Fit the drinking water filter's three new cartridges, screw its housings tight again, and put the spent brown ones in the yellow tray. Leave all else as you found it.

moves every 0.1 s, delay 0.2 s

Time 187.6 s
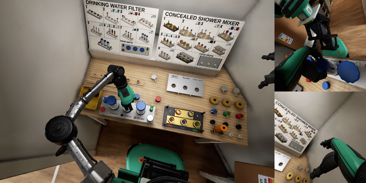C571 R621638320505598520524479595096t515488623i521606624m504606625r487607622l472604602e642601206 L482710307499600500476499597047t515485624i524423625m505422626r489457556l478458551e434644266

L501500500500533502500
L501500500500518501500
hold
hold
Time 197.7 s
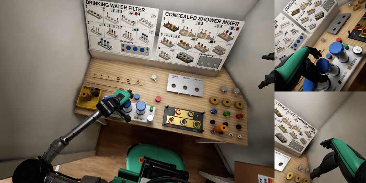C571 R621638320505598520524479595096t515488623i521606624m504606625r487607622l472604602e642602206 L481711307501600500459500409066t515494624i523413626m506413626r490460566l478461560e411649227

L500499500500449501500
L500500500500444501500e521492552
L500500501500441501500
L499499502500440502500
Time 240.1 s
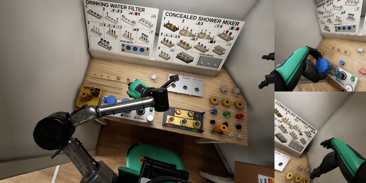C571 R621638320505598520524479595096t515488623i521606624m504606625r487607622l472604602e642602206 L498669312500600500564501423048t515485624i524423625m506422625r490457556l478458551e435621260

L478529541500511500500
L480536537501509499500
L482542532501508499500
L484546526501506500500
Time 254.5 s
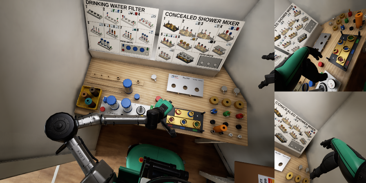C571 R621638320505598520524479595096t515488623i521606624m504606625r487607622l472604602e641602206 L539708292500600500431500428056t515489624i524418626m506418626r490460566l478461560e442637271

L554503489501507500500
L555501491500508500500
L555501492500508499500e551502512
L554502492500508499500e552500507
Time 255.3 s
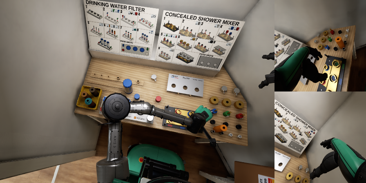C571 R621638320505598520524479595096t515488623i521606624m504606625r487607622l472604602e642601206 L586711283500600500416500446056t515489624i524418626m506418626r490460566l478461560e487638283

L551509492501508499500e548510490
L547510493501507500500e542514488
L541510494501506499500e534524488
L532515495501504499500e524535489
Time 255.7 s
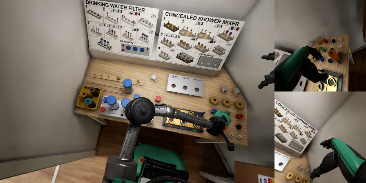C571 R621639320505598520524479595096t515488623i521606624m504606625r487607622l472604602e641602206 L608715278500600499410500456056t515489624i524418626m506418626r490460566l478461560e507644279

L520517498501503499500e516533491
L509516500e506524495
L502511502e500514498
hold
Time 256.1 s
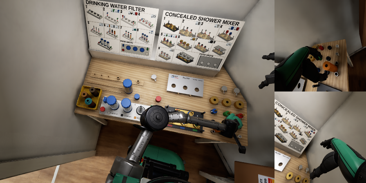C571 R621638320505598520524479595096t515488623i521606624m504606625r487607622l472604602e642602206 L621721276500600500408500461056t515489624i524418626m506418626r490460566l478461560e515656275

L499500502
hold
hold
L499509499e498511499
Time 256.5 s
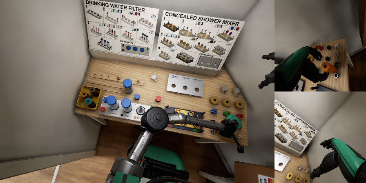C571 R621638320505598520524479595096t515488623i521606624m504606625r487607622l472604602e642602206 L621723276501600500408501461056t515489624i524418626m506418626r490460566l478461560e515658275

L498517498e498522497
L498519498e498520497
L499515499e498515497
L500510499e499513497
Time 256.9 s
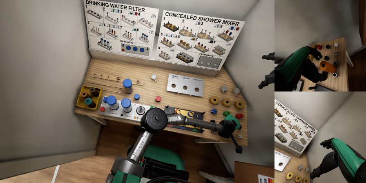C571 R621638320505598520524479595096t515488623i521606624m504606625r487607622l472604602e642602206 L620729276501600500408501461056t515489624i524418626m506418626r490460566l478461560e514664274

L500505500e499510497
Le500505498
L500500500
hold
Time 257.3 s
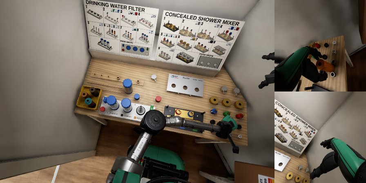C571 R621638320505598520524479595096t515488623i521606624m504606625r487607622l472604602e642602206 L620732276500600500408500461056t515489624i524418626m506418626r490460566l478461560e514668273

hold
Lt500497500i500502500m500503500
Lt500492500i500508500m500509500
Lt500488500i500512500m500513500
Lt500489500i500512500m500513500
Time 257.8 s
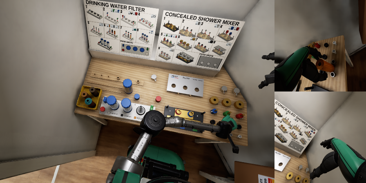C571 R621639320505598520524479595096t515488623i521606624m504606625r487607622l472604602e642602206 L620732276501600500408501461049t515486625i524421626m506422626r490460566l478461560e514668272

Lt500490500i500512500m500506500
Lt500501500i500506500m500501500
Lt500497499i500502499m500504498
Lt501490497i499504498m500507497r500499498l501500498
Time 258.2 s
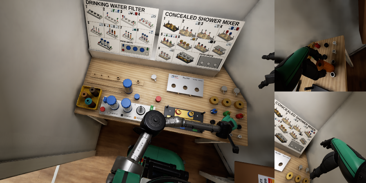C571 R621638320505598520524479595096t515488623i521606624m504606625r487607622l472604602e642602206 L620732276501600500408501461032t515479625i524433626m506431626r490460566l478461560e514668273

Lt501486497r500500497
Li499504499r500500497l501500497
L500497500i499505499r500500497
L500488500i499506499m500507499r500500497l500500498e498501501
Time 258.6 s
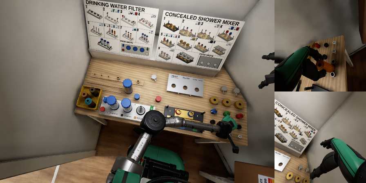C571 R621638320505598520524479595096t515488623i521606624m504606625r487607622l472604602e642602206 L620732276501600500408501461030t515478624i524432625m506432625r490460563l479461557e514668272

L499476500m500507498r500500497l500500498e496501502
L496464501499499501500t501487498r500500497l500500498
L493455502499498501500t501486497l500499498
L484453505499496501500t501485497r500499497l500499498
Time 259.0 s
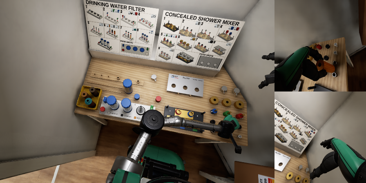C571 R621638320505598520524479595096t515488623i521606624m504606625r487607622l472604602e642602206 L620723276500600500408500460030t515478624i524433626m506432626r490460560l479460555e513667274

L474456509499494502500t501484496i499507498m500508497l500499498
L465462513499492504500t501483496l500499498
L459469515498490504500r499499499e470481513
L455476517497488504500l500499499
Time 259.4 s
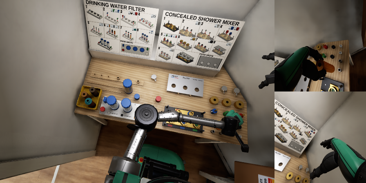C571 R621638320505598520524479595096t515488623i521606624m504606625r487607622l472604602e642602206 L609704279498600499412497453030t515477624i524433625m506432626r491459557l478459552e504659279

L452482517497488505500
L450486517497488505500r500498499
L448488517496487505500
L448491517496487505500e460493502
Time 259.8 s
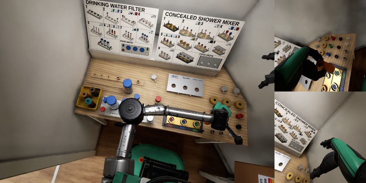C571 R621638320505598520524479595096t515488623i521606624m504606625r487607622l472604602e642602206 L589696286493600494422491438030t515477624i524433625m506432626r490458556l478458551e489655283

L448494517496487505500e461493500
L449496518496487504500e461496497
L449497519496487504500e460497494
L447497519495487504500
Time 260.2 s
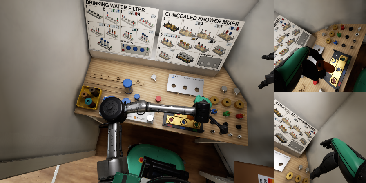C571 R621638320505598520524479595096t515488623i521606624m504606625r487607622l472604602e642602206 L564692294490599486438483424029t515477624i524433625m506432626r490457556l478458551e471653282

L445498519495487504500
L446498519495488503500
L447497519495488503500
L448497519495487503500
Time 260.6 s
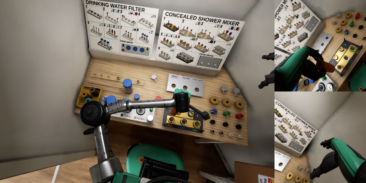C571 R621639320505598520524479595096t515488623i521606624m504606625r487607622l472604602e642602206 L544691301489597479451476416029t515477624i524433625m506432626r490457556l478458551e454652278

L449497518495487503500e470494484
L450498518496488503500e472494483
L452499517496488502500e475497483
L458500514496489502500e478498484
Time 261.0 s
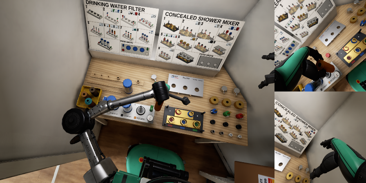C571 R621639320505598520524479595096t515488623i521606624m504606625r487607622l472604602e642602206 L522690308490595470469469410029t515477624i524433625m506432626r490457556l478458551e440651270

L465501511496492501500
L475502508497494501500
L483506505499496501500
L492509503500498501500
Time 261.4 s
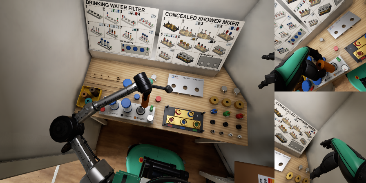C571 R621638320505598520524479595096t515488623i521606624m504606625r487607622l472604602e642602206 L506691313494593463482463409029t515477624i524433625m506432626r490457556l478458551e433650264

L497509501
L500506500
hold
hold
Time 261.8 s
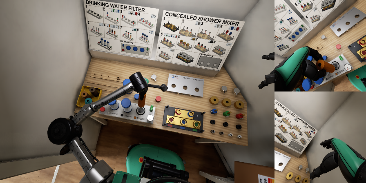C571 R621638320505598520524479595096t515488623i521606624m504606625r487607622l472604602e642602206 L504694313494593464483463409029t515477624i524433625m506432626r490457556l478458551e432651263

hold
L500502500499500501500
L501505500498501501500
L501506500
L500505500
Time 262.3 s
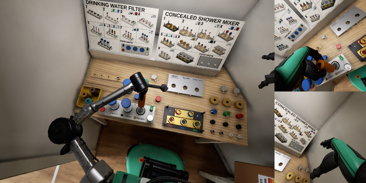C571 R621638320505598520524479595096t515488623i521606624m504606625r487607622l472604602e642602206 L504695313492592462483462409029t515477624i524433625m506432626r490457556l478458551e432651264

L500504499
L500503498
L500502498
L500502498
